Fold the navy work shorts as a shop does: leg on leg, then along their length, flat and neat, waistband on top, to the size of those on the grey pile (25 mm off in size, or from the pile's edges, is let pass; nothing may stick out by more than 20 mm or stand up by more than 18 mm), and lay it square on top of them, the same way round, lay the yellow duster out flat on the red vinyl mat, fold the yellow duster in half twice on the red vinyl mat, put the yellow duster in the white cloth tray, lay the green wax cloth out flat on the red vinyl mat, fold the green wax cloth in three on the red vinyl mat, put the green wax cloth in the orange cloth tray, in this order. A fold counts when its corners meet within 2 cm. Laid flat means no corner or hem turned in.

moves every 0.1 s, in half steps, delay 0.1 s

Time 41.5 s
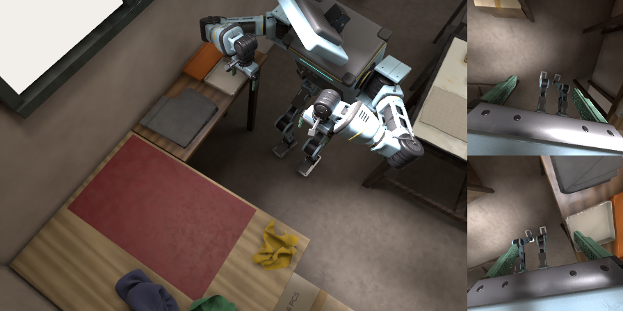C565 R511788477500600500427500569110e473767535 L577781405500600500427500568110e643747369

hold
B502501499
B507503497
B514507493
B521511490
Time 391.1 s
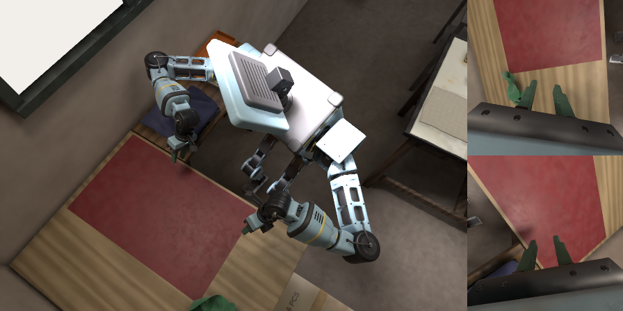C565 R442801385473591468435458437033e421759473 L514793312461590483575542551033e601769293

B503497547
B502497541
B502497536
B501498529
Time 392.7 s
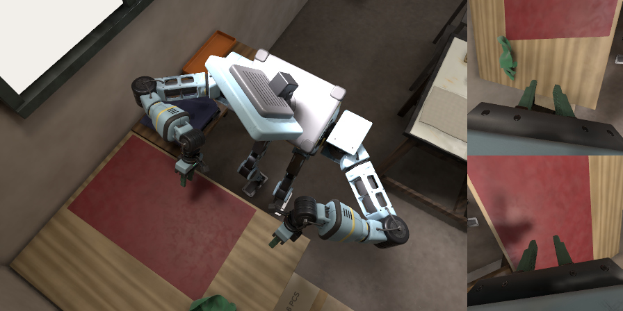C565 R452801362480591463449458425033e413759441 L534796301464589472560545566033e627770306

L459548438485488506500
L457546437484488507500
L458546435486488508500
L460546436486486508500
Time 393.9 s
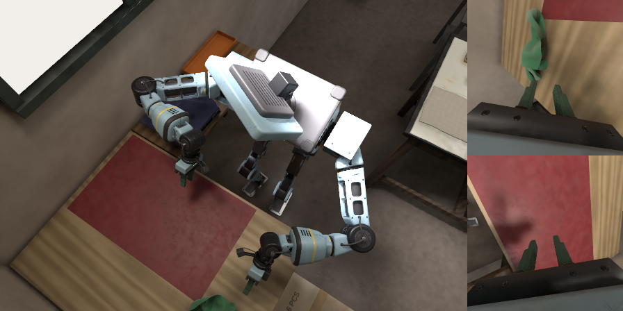C565 R452801362480591463449458425033e413759441 L511824264465571439536570561033e607788305

hold
hold
L495506497498500503500
L490514494495500504503
L484524491491498504500
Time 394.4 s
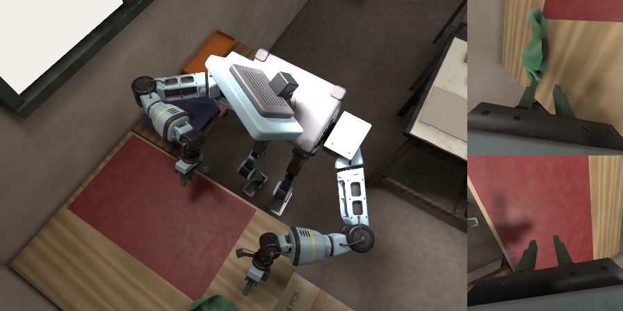C565 R452801362480591463449458425033e413759441 L510825264464570438535571561033e607789306

L480526487490498506500
L476526482489498508495
L476522477487500507494
L476520473486500508500
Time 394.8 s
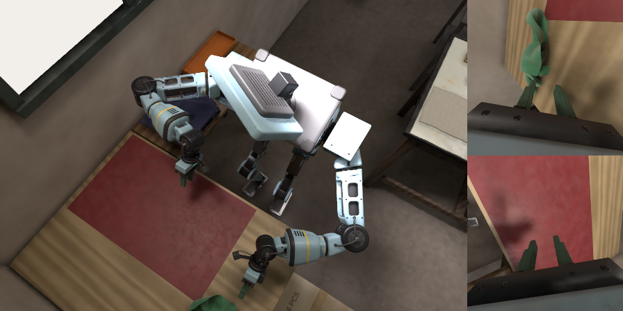C565 R452801362480591463449458425033e413759441 L506830261462564433531577556031e603793307

L477516471486498508500e480512503
L479510468490498506500
L477502467494500503500
L483502472
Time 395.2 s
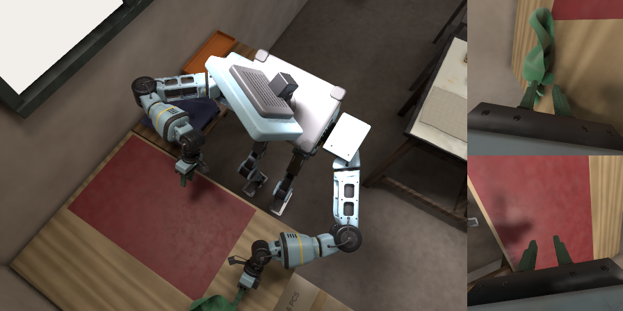C565 R452801362480591463449458425033e413759441 L501834254460556427527583549030e599796308

L490502481
L495500488
hold
hold
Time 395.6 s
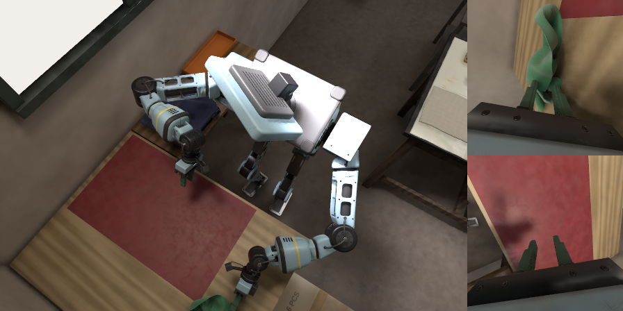C565 R452801362480591463449458425033e413759441 L498834250459555427526584548030e595796308

hold
L495496493500500500503
L489492482
L487492482
L491496483500500500490
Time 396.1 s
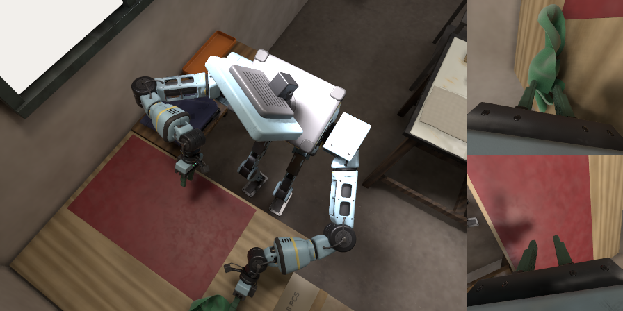C565 R452801362480591463449458425033e413759441 L497833248459555427527584548033e594795308

hold
L500502500500500500485
hold
L503504504500500500492
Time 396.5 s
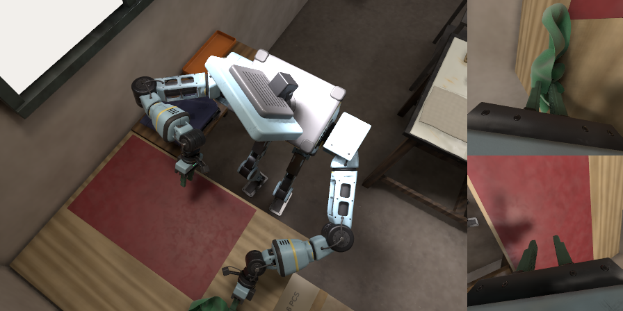C565 R452801362480591463449458425033e413759441 L496833246459555427526584548016e592795308

L503504504
L503504504500500500495
L503504504
hold
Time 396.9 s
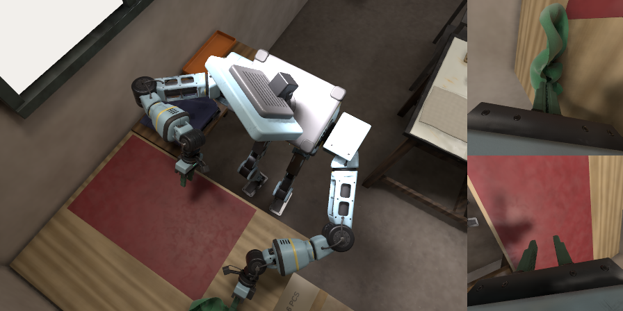C565 R452801362480591463449458425033e413759441 L496834247459555427527584548002e592795308

L502502501
hold
hold
hold
L497486501
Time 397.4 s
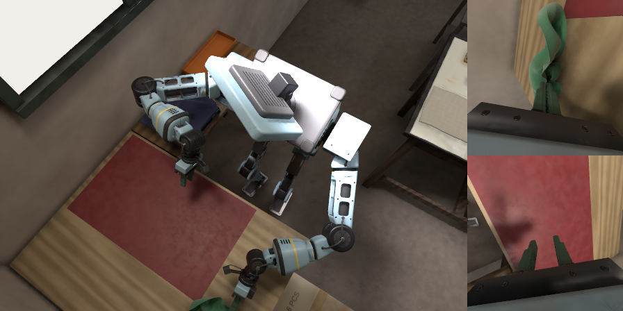C565 R452801362480591463449458425033e413759441 L497834247459555427527584548002e593796308

L497470501500502500500
L495452504499504502500
L493440508499506502500
L493434508498506499500
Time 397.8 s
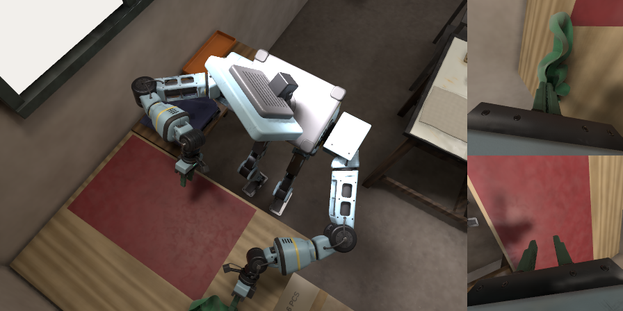C565 R452801362480591463449458425033e413759441 L496826248457554427527584547002e594793307

L493436512498508499500e507466488
L492434514499508502500
L492436514499506502500
L490438517499508502500
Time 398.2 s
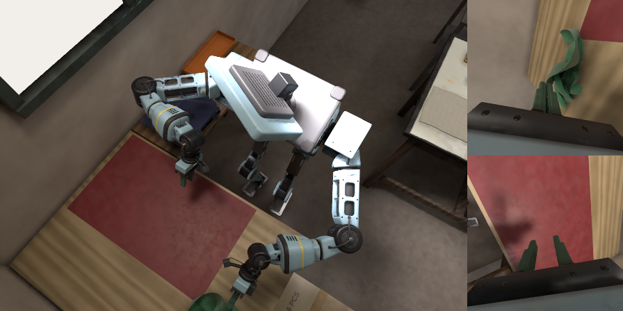C565 R452801362480591463449458425033e413759441 L494812250453553429529585545002e595786305

L490436522497510501500
L491436525497510501500
L492440527499508502500
L491442529498508503500
